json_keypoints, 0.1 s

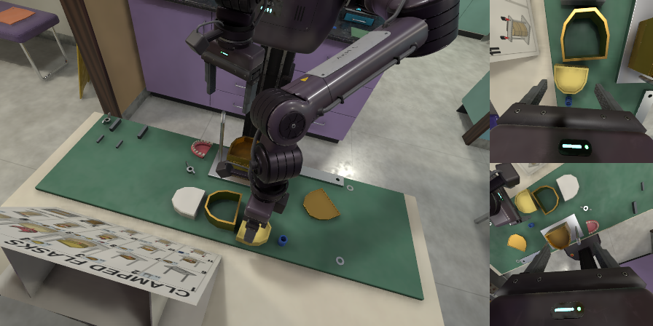R 434 -55 1128, 0 1 -100, -35 -94 -1, 85. L 592 71 944, -1 0 -100, -99 11 1, 94. Base. Camera 873 47 1466, -63 -6 -77, -24 96 12
{"right": {"points": [433.6, -55.6, 1248.3, 452.1, -5.7, 1128.7, 415.1, -103.7, 1128.0]}, "left": {"points": [592.8, 71.4, 1064.0, 535.2, 77.5, 944.4, 648.5, 64.8, 943.6]}, "base": [0.0, 0.0, 0.000]}

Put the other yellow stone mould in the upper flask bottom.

{"right": {"points": [438.3, -88.7, 1228.5, 465.7, -50.6, 1108.5, 410.9, -127.0, 1108.6]}, "left": {"points": [594.0, 68.6, 1053.1, 537.0, 74.3, 933.2, 650.4, 61.6, 933.0]}, "base": [-0.1, 0.0, 0.000]}
